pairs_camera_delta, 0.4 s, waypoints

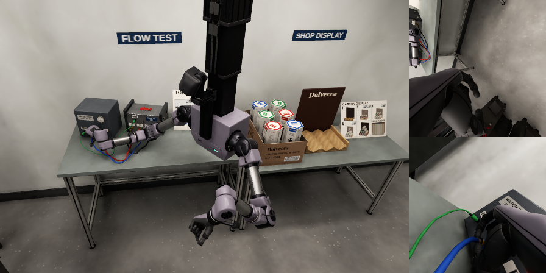R -765 5 1892, -18 38 91, -76 -64 12, 1, tips 14 33 109, 21 54 110, 5 44 66, -12 42 59, -27 39 53. L -35 439 1141, -49 87 -8, 30 8 -95, 13, tips 15 -27 108, 23 -66 110, 5 -43 74, -11 -40 66, -27 -38 59. Base. Camera 1191, 3 -81 -59

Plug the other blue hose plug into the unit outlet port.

R: position x=+3 y=-11 z=+14 rotation rx=+0.1 ry=+0.2 rz=+0.0 grip=-1 thumb thumb_x=+3 thumb_y=+14 thumb_z=-7 index index_x=-1 index_y=-13 index_z=-8 middle middle_x=+0 middle_y=+1 middle_z=-2 ring ring_x=+0 ring_y=+1 ring_z=-2 little little_x=+0 little_y=+1 little_z=-2 | L: position x=+0 y=+0 z=+1 thumb thumb_x=+0 thumb_y=+0 thumb_z=+0 index index_x=+0 index_y=-1 index_z=+0 middle middle_x=+0 middle_y=+0 middle_z=+0 ring ring_x=+0 ring_y=+0 ring_z=+0 little little_x=+0 little_y=+0 little_z=+0 | base forward=+0 left=+0 turn_left=+0.0
